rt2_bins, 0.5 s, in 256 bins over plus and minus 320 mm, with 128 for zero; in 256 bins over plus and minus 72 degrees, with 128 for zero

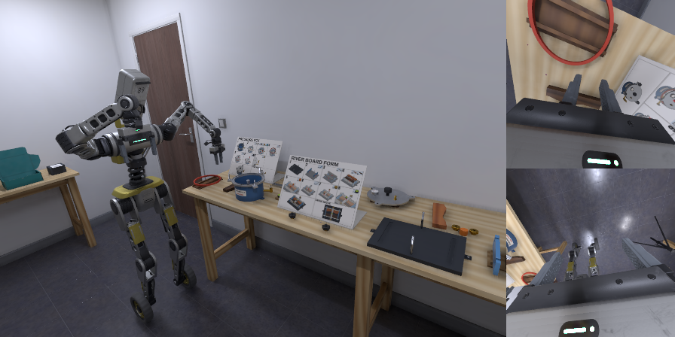R 499 -199 437, 0 0 -100, 0 -100 0, 110. L 163 508 151, 0 0 -100, -9 100 0, 34. Base. Camera 1510 -685 699, -62 71 -33, 77 63 -9

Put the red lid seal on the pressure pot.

0 128 128 128 128 128 128 0 111 135 116 128 128 100 176 128 128 128
